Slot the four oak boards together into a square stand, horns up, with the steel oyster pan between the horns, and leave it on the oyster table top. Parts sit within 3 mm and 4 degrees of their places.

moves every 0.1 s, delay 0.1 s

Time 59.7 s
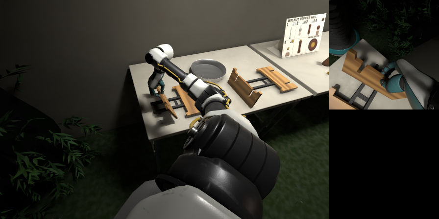C551 R492642394534593513413536465006t516546622i524567625m506567624r490542556l478542551e541596335 E445550

R496491490496497511500
R495490491495496510500
R495491491495496510500
R494492492495496510500
R494493492495496510500
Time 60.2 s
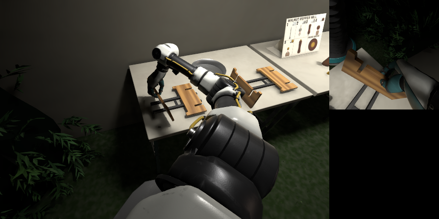C551 R489639390514599506411516457006t516546622i524567625m506567624r490542556l478542551e549588336 E445550

R494493492495495510500t504531481i497479492m499483492r500501500
R493492492495495510500
R493491493495495510500
R493492493495495509500
R493493492495495508500
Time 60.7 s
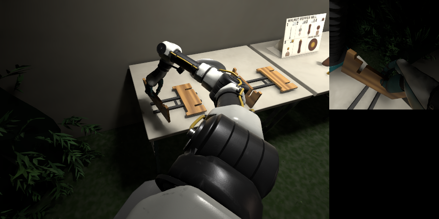C551 R485637387499600499414499449006t515546622i525566625m507567624r490543556l478542551e549586337 E445550

R494495492496496507500
R494495494496497505500
R497496496498498503500
R498497497
hold
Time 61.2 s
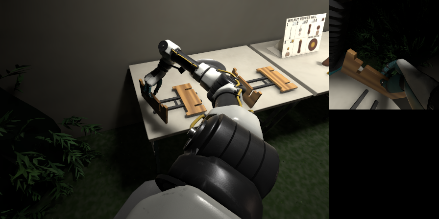C551 R483636385492599494417490446006t515546622i525566625m507567624r490543556l478542551e548587337 E445550

hold
B500499499
B498496497
B497491495
B495485492
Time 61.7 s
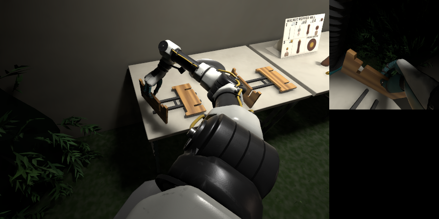C551 R483636385492600494417490446006t515546622i525566625m507567624r490543556l478542551e549587338 E445550

B493480488
B491476485
B490472483
B488468481
Rt505530481i496479492 B487465479
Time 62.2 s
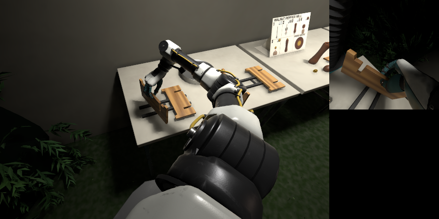C551 R483636385492599494417490446006t515546622i525566625m507567624r490543556l478542551e548587337 E445550

B486463477
B486461476
B485459475
B485458475
B484458475
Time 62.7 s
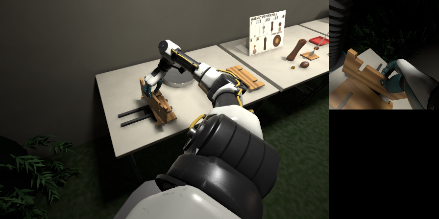C551 R483636385492599494417490446006t515546622i523566625m506567624r490543556l478542551e548587337 E445550

B485459475
B485461476
B486463477
B487466479
B489468480
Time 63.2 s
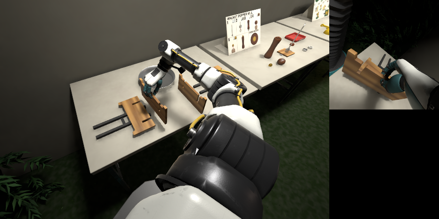C551 R482636384492599494417490446006t515546622i523566625m506567624r490543556l478542551e548587337 E445550

B490471482
B491476485
B493480488
B495485491
R498497497500500500500 B497490494
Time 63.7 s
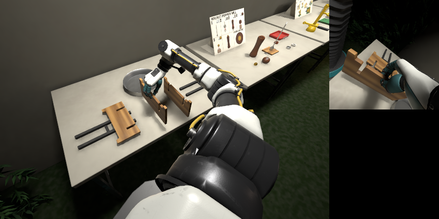C551 R482636384492599494417490446006t515546622i523566625m506567624r490543556l478542551e547586336 E445550

hold
hold
hold
hold
Rt505530482
